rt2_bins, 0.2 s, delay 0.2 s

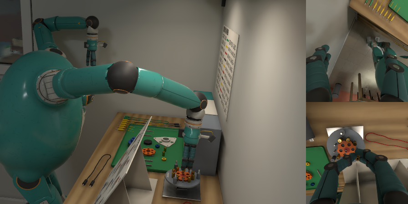R 448 -466 124, -8 -5 -100, -43 -90 8, 0, tips 0 -9 145, 12 3 145, -12 12 147. L 253 375 299, 0 0 -100, 0 -100 0, 126, tips 0 75 145, 12 -74 147, -12 -74 147. Base. Camera -51 -1385 691, 34 89 -31, 94 -34 7

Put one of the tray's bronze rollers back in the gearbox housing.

0 128 128 127 128 128 128 255 128 128 128 128 128 128 128 128 128 128 128 128 128 128 128 0 128 128 128 128 128 128 128 128 128 128 128 128
